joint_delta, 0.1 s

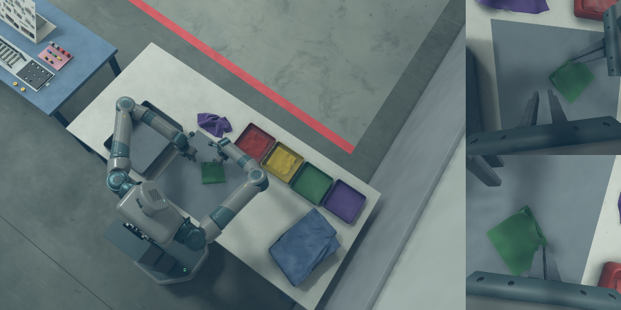R joints 92 14 -117 91 101 -66 -19, 565 -32 814, -15 0 -99, 99 1 -15, 4. L joints 89 42 -105 128 78 -63 95, 470 110 879, 3 -26 -97, 12 -96 26, 24. Torso joints 703. Base. Camera -36 -429 2976, 30 16 -94, 58 -81 5

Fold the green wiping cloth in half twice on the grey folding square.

R499500498505497502505496 L500500500500501500500500 B500500500
